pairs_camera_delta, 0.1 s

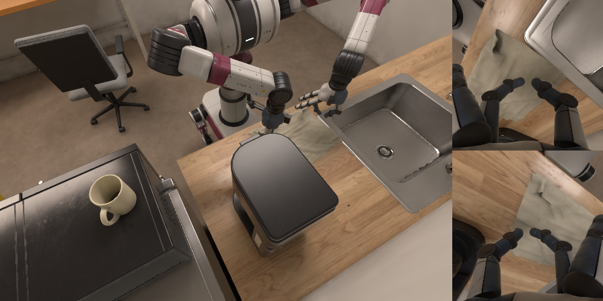R 167 -65 867, 5 50 87, 47 -78 42, 10, tips 0 -17 144, 23 102 129, 0 11 145, -23 101 131. L 383 -147 901, 4 50 86, 88 39 -27, 11, tips 0 16 144, 23 -101 131, 0 -13 145, -23 -101 131. Camera 1723, -5 -51 -86

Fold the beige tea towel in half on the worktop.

R: position x=-2 y=+27 z=+24 rotation rx=-0.3 ry=-1.2 rz=-3.4 grip=-1 thumb thumb_x=+0 thumb_y=+2 thumb_z=+0 index index_x=+0 index_y=+0 index_z=+0 middle middle_x=+0 middle_y=-1 middle_z=+0 ring ring_x=+0 ring_y=+1 ring_z=-1 | L: position x=-4 y=+20 z=+30 rotation rx=-0.5 ry=-3.6 rz=-5.9 grip=-11 thumb thumb_x=+0 thumb_y=-6 thumb_z=-2 index index_x=+0 index_y=+2 index_z=+2 middle middle_x=+0 middle_y=+7 middle_z=-2 ring ring_x=+0 ring_y=+1 ring_z=+1
